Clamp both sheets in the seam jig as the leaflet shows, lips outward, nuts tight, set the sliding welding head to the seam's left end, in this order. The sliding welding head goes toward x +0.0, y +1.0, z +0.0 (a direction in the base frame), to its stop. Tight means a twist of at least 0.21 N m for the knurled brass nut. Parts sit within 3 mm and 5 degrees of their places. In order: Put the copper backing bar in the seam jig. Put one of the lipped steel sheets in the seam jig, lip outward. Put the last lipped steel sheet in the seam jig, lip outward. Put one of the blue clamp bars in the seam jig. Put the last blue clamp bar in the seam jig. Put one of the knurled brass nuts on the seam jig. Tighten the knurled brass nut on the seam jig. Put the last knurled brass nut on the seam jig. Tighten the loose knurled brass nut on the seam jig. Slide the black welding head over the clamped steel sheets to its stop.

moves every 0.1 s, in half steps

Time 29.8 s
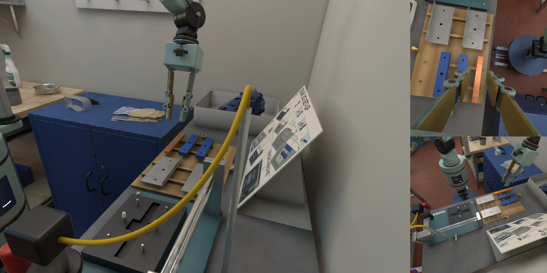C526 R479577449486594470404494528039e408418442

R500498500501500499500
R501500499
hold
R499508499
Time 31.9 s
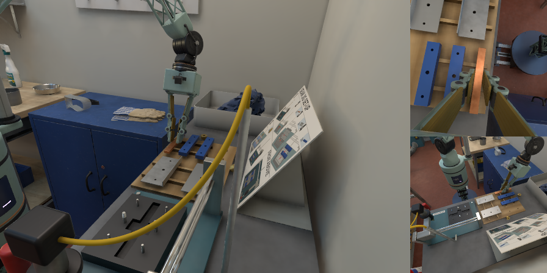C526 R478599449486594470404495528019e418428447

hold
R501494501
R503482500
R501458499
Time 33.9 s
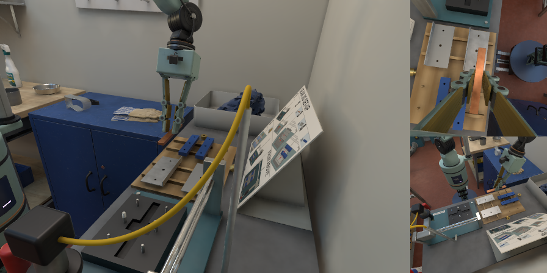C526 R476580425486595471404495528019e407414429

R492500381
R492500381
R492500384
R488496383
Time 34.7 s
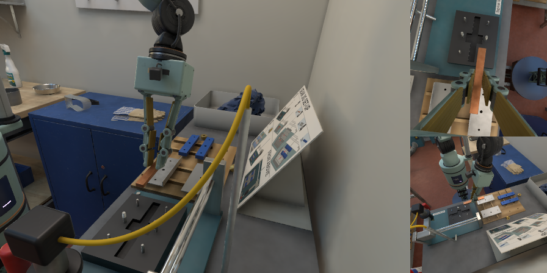C526 R473580373486595472404494529019e405409401

R493494380
R493500383
R495512401
R497522426
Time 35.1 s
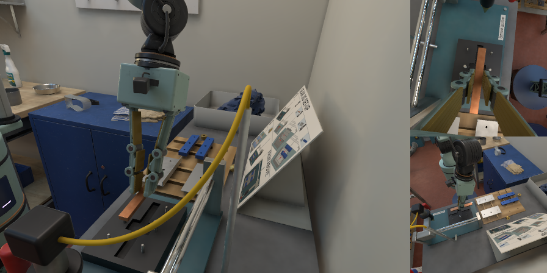C526 R471580348486595473404494529019e404409387

R499524459
R499520482
R500510497
hold
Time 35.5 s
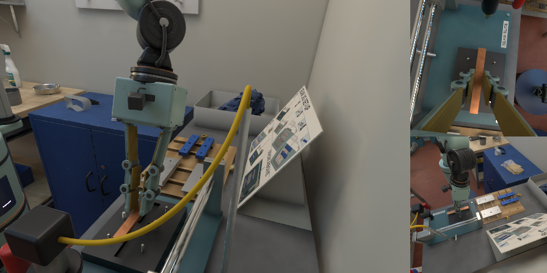C526 R471585342486595471404495529019e407412384

hold
R500510500
R497524500
R497538500
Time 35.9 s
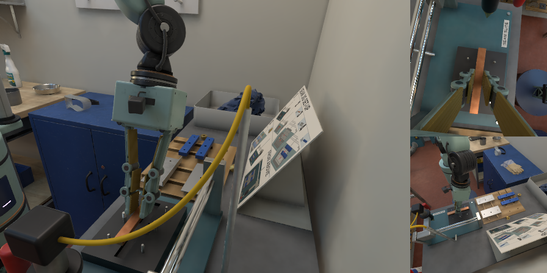C526 R471588342486594471404495529019e409413384

R497544503
R499538504
R499524504
R497512503
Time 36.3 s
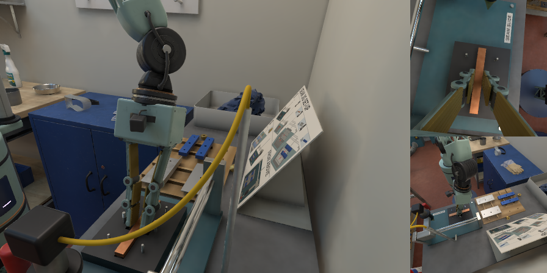C526 R470595343486594470404495529019e415417384

R497510500
hold
hold
hold
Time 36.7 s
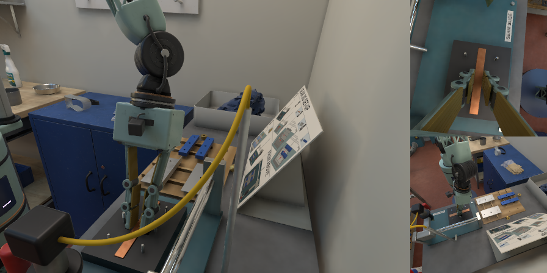C526 R470597343486595470404495528019e415417383

R500500500
R500500497
hold
R500498497
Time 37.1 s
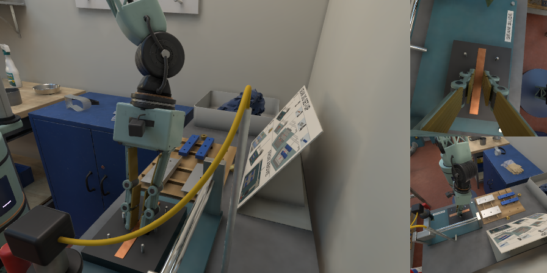C526 R470597343486595471404495528019e415418383

R499502499
R499506499
R499508499
R500508500
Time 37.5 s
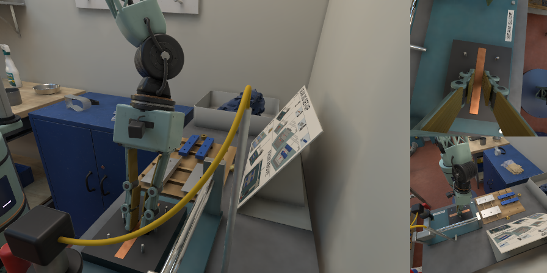C526 R470598343486594470404495528019e416418383

hold
hold
R500506497500500500515
R500506497500500500507
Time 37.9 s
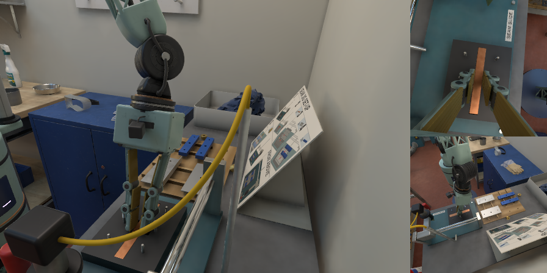C526 R470598343486594470404495528022e416418383

hold
hold
R499498499
R500488500
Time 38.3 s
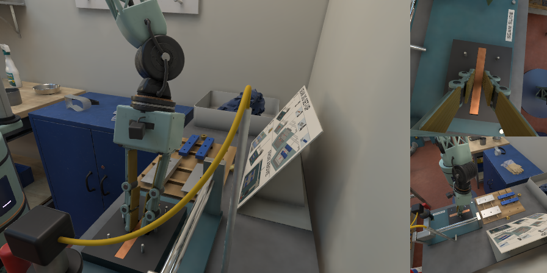C526 R470598343486595470404495528024e416418383

R500466506501500499500
R500438517
R504428541507500499500
R517440571513500499500
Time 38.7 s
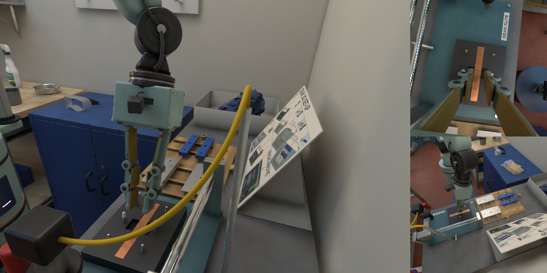C526 R471586349488596474404496528026e408412386

R524460592517500497500
R524484609518502496500
R525500616521502496500
R527504617524500496500
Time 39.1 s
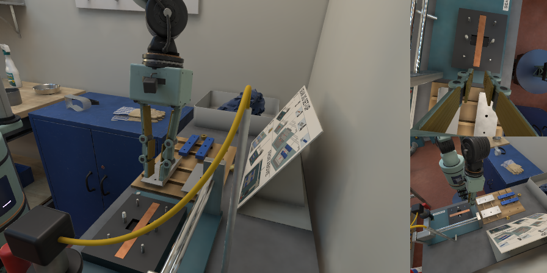C526 R476583372491598485404495528026e404409394

R527502615525500494500
R529504612525500494500
R527514600523500494500
R521528583518500496500
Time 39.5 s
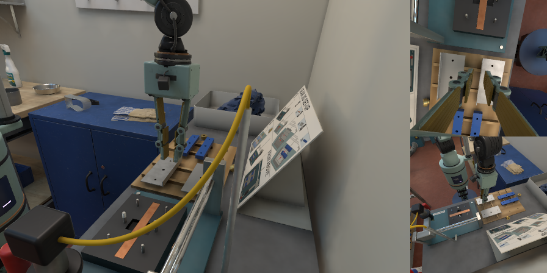C526 R482585395494600498404495527026e405409400

R511532557516500496500
R503530528
R497520508
R497510503
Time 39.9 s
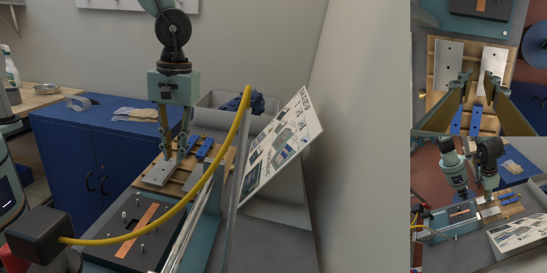C526 R482590401496600502404495527026e409412402

hold
hold
hold
R497514500500500500492
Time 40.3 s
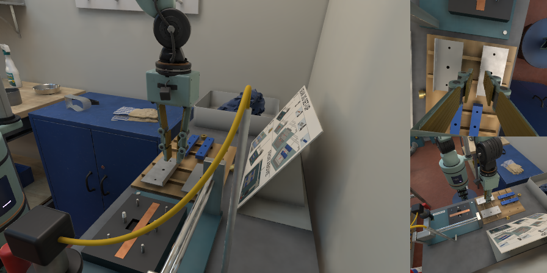C526 R482590401496600503404495527026e409412402

R494528500
R494540500
R494542500
R497536500
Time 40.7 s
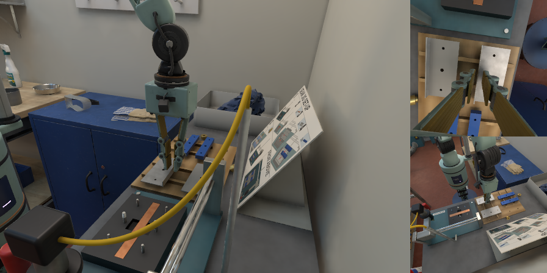C526 R481599401496600503404495527018e414415402

R500522500
hold
R500502500
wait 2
R500500500500500500482
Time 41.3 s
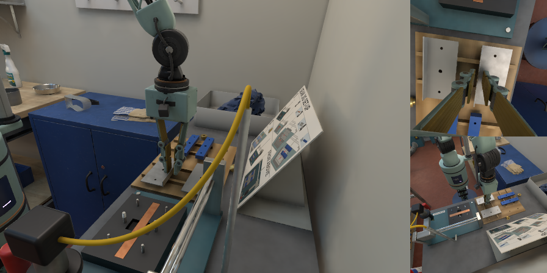C526 R481601401496600503404495527018e416417402

hold
hold
hold
hold
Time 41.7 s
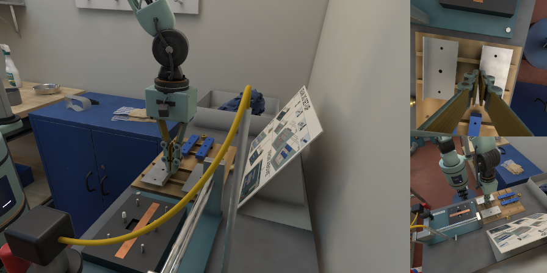C526 R481601401496600503404495527001e416417402

hold
R500498500
R500488500
R501474501
R501450499
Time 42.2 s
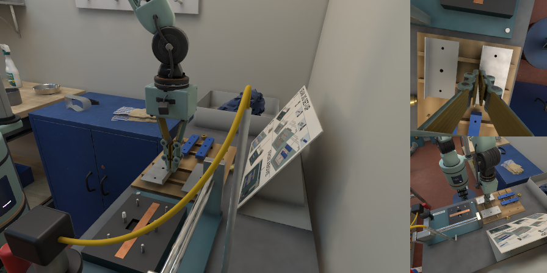C526 R481598401496600503404496527001e414415402

R500428492501500501500
R500424475
R504436462
R506464463
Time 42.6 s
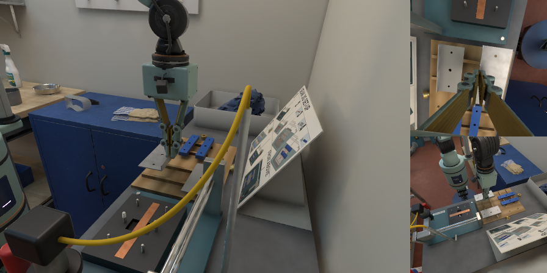C526 R482584396496600504404495527001e404408399

R503484472
R503498483
hold
hold
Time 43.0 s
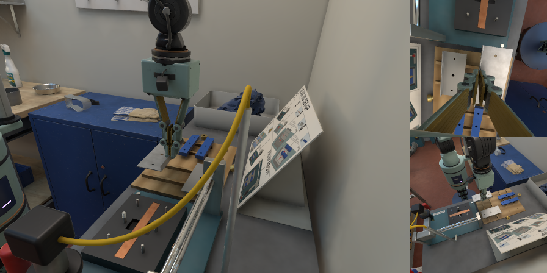C526 R482582392496600504404495527001e403408397

hold
R501500490
R501500476
R503498452
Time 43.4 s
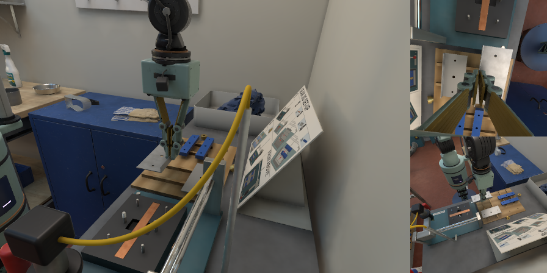C526 R482582390496600503404495527001e403408396

R504496431
R504500411
R506504398
R507504388
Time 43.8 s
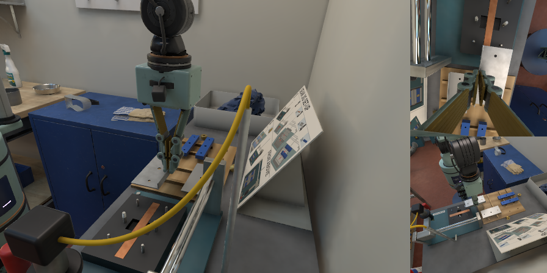C526 R483582372495600505404494527001e404410385

R507502385
R509502387
R513504394
R510514411
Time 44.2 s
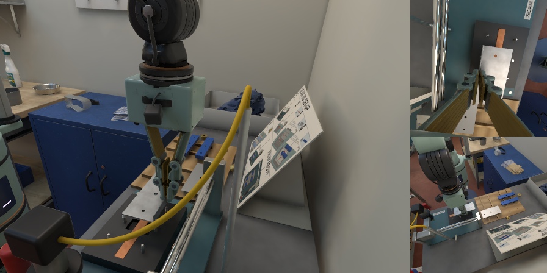C526 R486583348495600506404494527001e407413372

R504522434
R502526462
R501520484
R501510496
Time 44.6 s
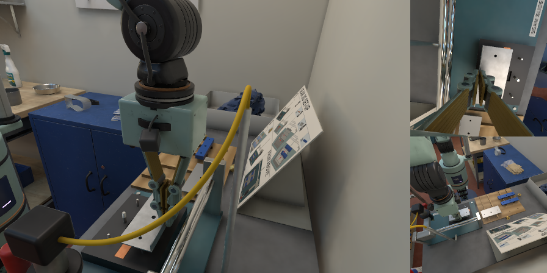C526 R486588338496600505404495527001e410417366

hold
hold
R503502503
R504508501500502500500
